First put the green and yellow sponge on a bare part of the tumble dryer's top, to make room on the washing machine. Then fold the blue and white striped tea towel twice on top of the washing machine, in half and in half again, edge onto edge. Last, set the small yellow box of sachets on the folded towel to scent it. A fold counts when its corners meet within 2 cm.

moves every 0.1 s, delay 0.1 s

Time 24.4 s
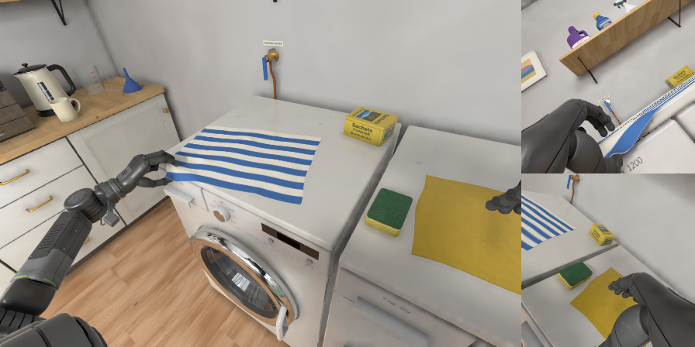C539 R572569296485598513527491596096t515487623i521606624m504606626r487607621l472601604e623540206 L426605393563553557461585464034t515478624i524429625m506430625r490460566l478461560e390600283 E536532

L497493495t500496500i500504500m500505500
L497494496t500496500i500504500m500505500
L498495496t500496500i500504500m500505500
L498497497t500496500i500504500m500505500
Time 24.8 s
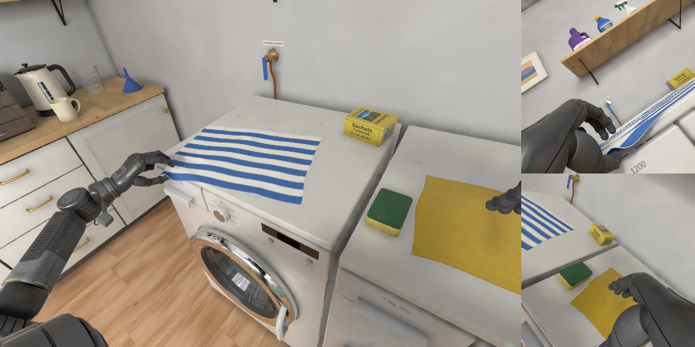C539 R572569296485598513527491596096t515487623i521606624m504606626r487607621l472601604e623540206 L424602391563553557461585464023t515473624i524434625m506436625r490460566l478461560e388599281 E536532

L498499497t500496500i500504500m500505500
L499500498t500496500i500504500m500505500
L500501498t500495500i500505500m500505500
L499502498t499495500i500505500m500505500
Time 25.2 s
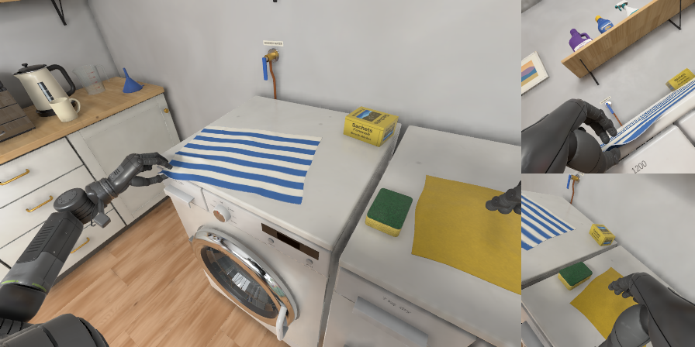C539 R572569296485598513527491596096t515487623i521606624m504606626r487607621l472601604e623540206 L423602390563553557461585464013t516468624i524439625m506442625r490460566l478461560e388599280 E536532

L499502498t499495500i500505500m500505500
L499501498t500495500i500505500m500505500
L500501498t500495500i500505500m500505500
Lt500495500i500505500m500505500
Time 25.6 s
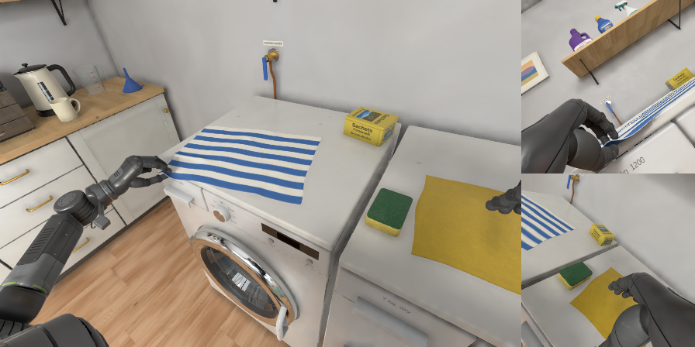C539 R572569296485598513527491596096t515487623i521606624m504606626r487607621l472601604e623540206 L423603389563553557461585464001t515462625i524445625m506448625r490460566l478461560e388599280 E536532

L501498499t500494500i500505500
L502492499499502502500t500492499i500506499e494490502
L503486499497503504500e489481504
L506480499496505506500t501489496i498505498m499507496l501500499
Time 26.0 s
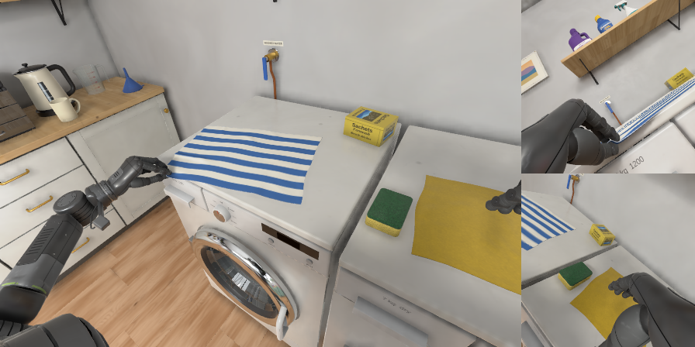C539 R572569296485598513527491596096t515487623i521606624m504606626r487607621l472601604e623540206 L423603389563554556460584464000t515461626i525450626m506450627r490460566l478461560e388598280 E536532

L508476498495506507500t502483494i497507497m499510495r500500497l501500497
L508474498494506507500t502478491i496510496m499512493
L507476498494506507500r500500497l501500497
L506481499496505506500r500500497l501500497
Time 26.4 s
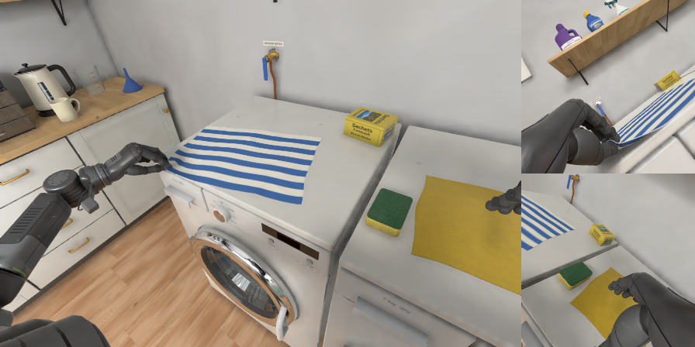C539 R572569296485598513527491596096t515487623i521606624m504606626r487607621l472601604e623540206 L425594388562563547449577462000t515460626i525450625m507450627r490460563l479461557e382587283 E536532

L505487499497504504500m497511494
L503493499r500500497l500500498
Lr500499497l500500498
Ll500500498
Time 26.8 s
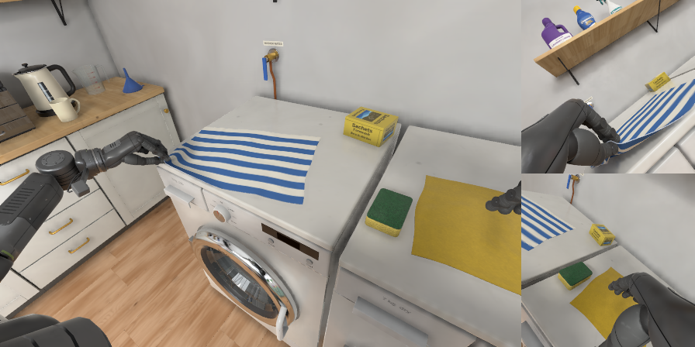C539 R572569296485598513527491596096t515487623i521606624m504606626r487607621l472601604e623540206 L427589388560569540442572461000t515460625i525451625m509451627r490460560l479461555e381580286 E536532

Lr500499498l500499498
hold
L502497499500500501500r499499499
L507492497499503502500l500499499
L514484495498506504500r500499499
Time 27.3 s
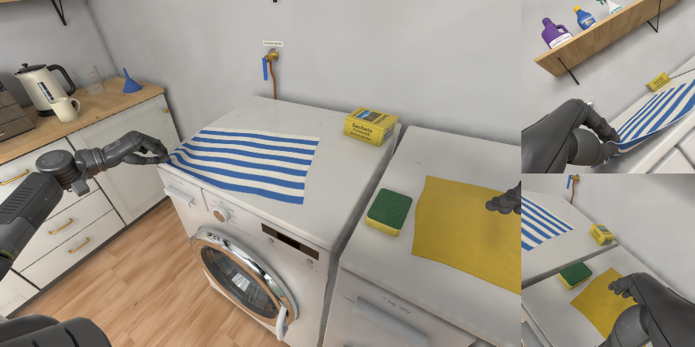C539 R572569296485598513527491596096t515487623i521606624m504606626r487607621l472601604e623540206 L427589388560569540442572461000t515460625i525451625m508450627r490459557l479460552e381580286 E536532

L523476492497509507500r500499499l500499499
L529470490497512510500r500498499
L532466489496514511500
L534464489495514511500
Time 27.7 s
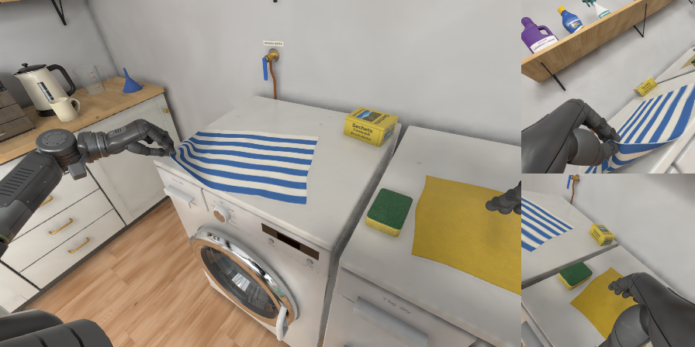C539 R572569296486598513527491596096t515487623i521606624m504606626r487607621l472601604e623540206 L435581385557576530431565466000t515460625i525451625m508450627r490458556l478458551e380573290 E536532

L535465489495514510500
L535467489496514510500
L535474488497515510500
L534483488498516510500
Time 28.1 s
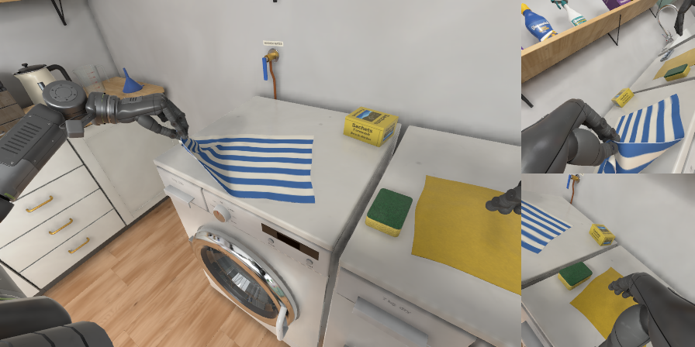C539 R572569296485598513527491596096t515487623i521606624m504606626r487607621l472601604e623540206 L449567380549586514417551478000t514460625i525451625m508450627r490457556l478458551e384561301 E536532

L534490488499516509500
L534495488500516509500
L534498487500516509500
L534498487500516509500
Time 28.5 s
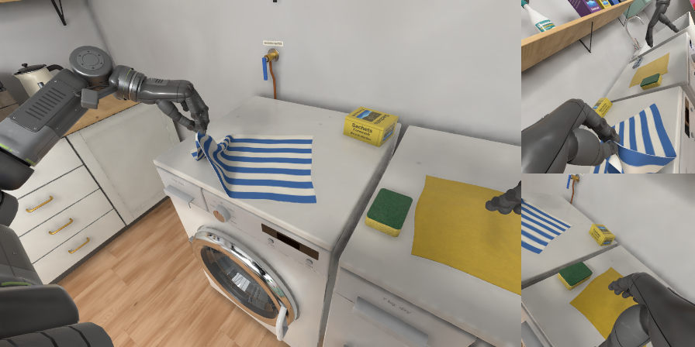C539 R572569296485598513527491596096t515487623i521606624m504606626r487607621l472601604e623540206 L463563375538592502408538498000t514460625i524451625m508450627r490457556l478458551e391552311 E536532

L532498488501517508500
L531498488501517507500
L529498488502517506500e525480518
L529499488502517506500
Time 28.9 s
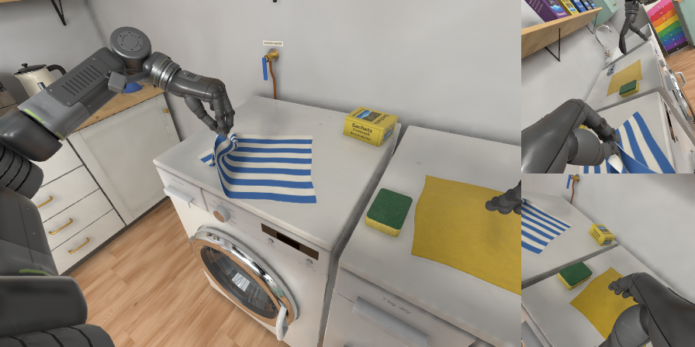C539 R572569296485598513527491596096t515487623i521606624m504606626r487607621l472601604e623540206 L476563370526596495406527521000t514460625i524451625m508450627r490457556l478458551e400544320 E536532

L528499488502517506500
L528502488502517506500
L526505490503517504500
L525509490503518504500
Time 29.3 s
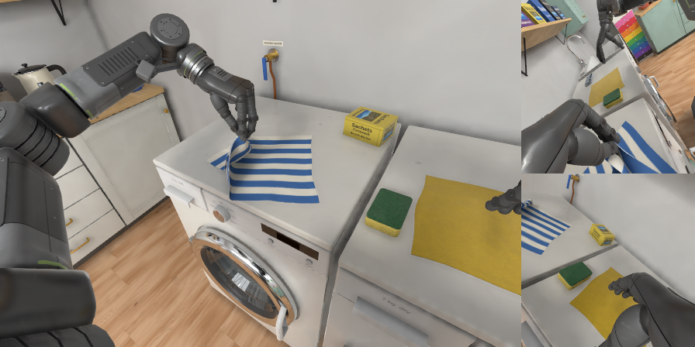C539 R572569296485598513527491596096t515487623i521606624m504606626r487607621l472601604e623540206 L487564365516598492412518544000t514460625i524451625m508450627r490457556l478458551e411537326 E536532

L523513490502518503500
L522515490502518503500e528494511
L521518491503518502500
L520521492503518502500
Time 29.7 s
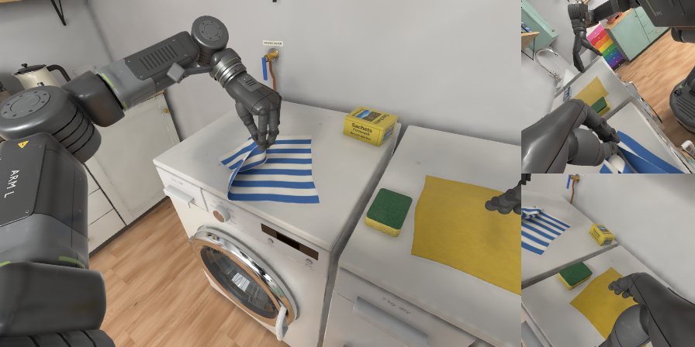C539 R572569296485598513527491596096t515487623i521606624m504606626r487607621l472601604e623540206 L497570361509599492426512566000t514460625i524451625m508450627r490457556l478458551e423535332 E536532

L519527492502518501500
L519531492501518501500
L516531492500517501500e527508508
L515529493500515500500e527508508
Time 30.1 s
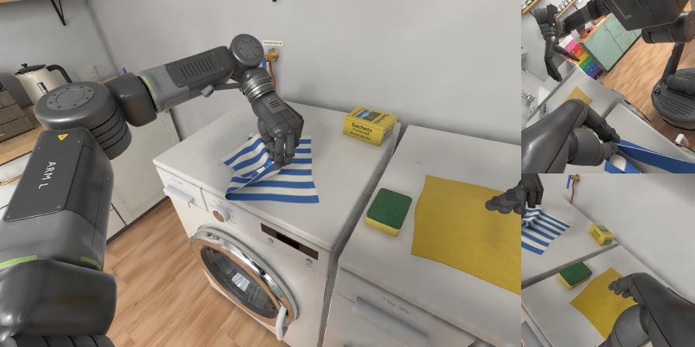C539 R572569296485598513527491596096t515487623i521606624m504606626r487607621l472601604e623540206 L504581359505600493446509584000t514460625i524451625m508450627r490457556l478458551e434537336 E536532

L511522495500511499500e519508505
L507516496500508500500
L503506497
L501501498501502500500
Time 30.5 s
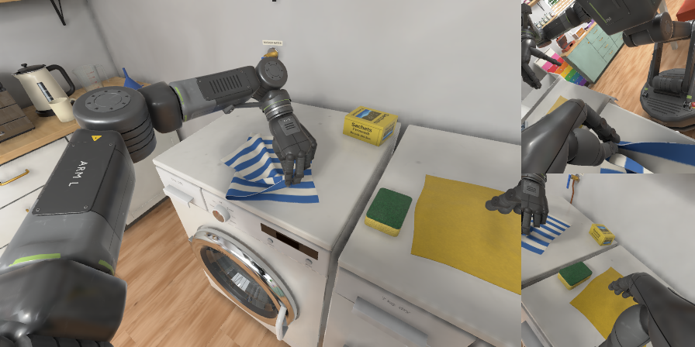C539 R572569296485598513527491596096t515487623i521606624m504606626r487607621l472601604e622539206 L509590357504600492460509591000t514460625i524451625m508450627r490457556l478458551e442540338 E536532

hold
L500499499500500500500
hold
L501498499
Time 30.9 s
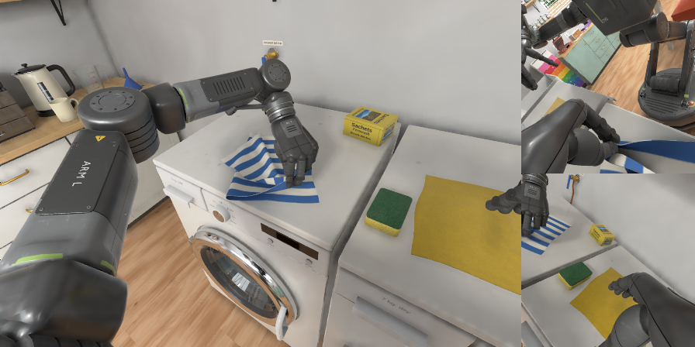C539 R572569296485598513527491596096t515487623i521606624m504606626r487607621l472601604e623540206 L510592357503600492463508593000t514460625i524451625m508450627r490457556l478458551e442540338 E536532

L507496498500498500500
L515494498500497500500
L521496497500496500500
L522499497500495500500
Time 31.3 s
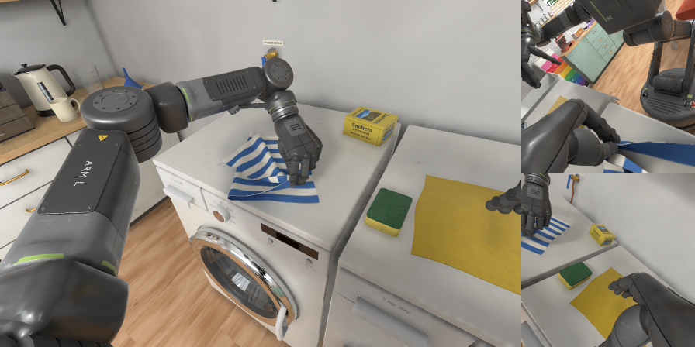C539 R572569296485598513527491596096t515487623i521606624m504606626r487607621l472601604e623540206 L513591356503600492461509592000t514460625i524451625m508450627r490457556l478458551e444540338 E536532

L517506498
L511512498
L506514498
L503513498
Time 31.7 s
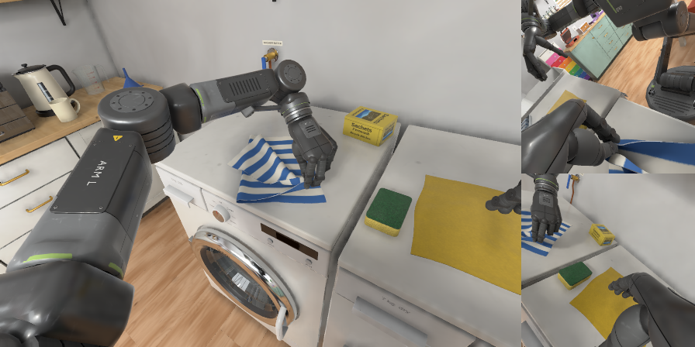C539 R572569296485598513527491596096t515487623i521606624m504606626r487607621l472601604e622540206 L520593356504600492457509590000t514460625i524451625m508450627r490457556l478458551e449542339 E536532

L501507499
hold
hold
hold
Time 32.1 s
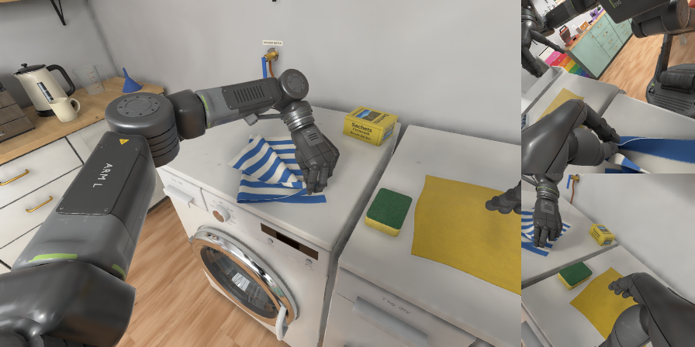C539 R572569296485598513527491596096t515487623i521606624m504606626r487607621l472601604e623540206 L521597356504600492457509590000t514460625i524451625m508450627r490457556l478458551e450543339 E536532

L502501498500497500500
L505502498500494500500
L506502497500494500500
L505501497500495500500
L503501497t502490496i499500500m498502497r500501502l500501501
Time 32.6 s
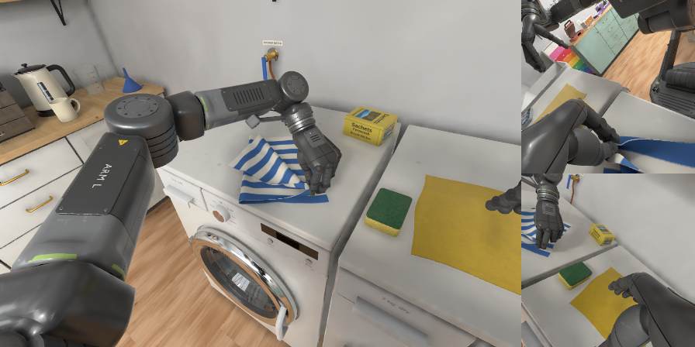C539 R572569296485598513527491596096t515487623i521606624m504606626r487607621l472601604e623540206 L523598355504600492451509587000t514460625i524451625m508450627r490457556l478458551e449544339 E536532

L502501497t501510500i502484502m500485500r500501504l501502505
L501500497t501521499i500477500m500477499r500503507
L501500496t500527500i501475500m499474500r500502507l501501507
L501499496501499500500t500518500i499486499m498484499r500501505
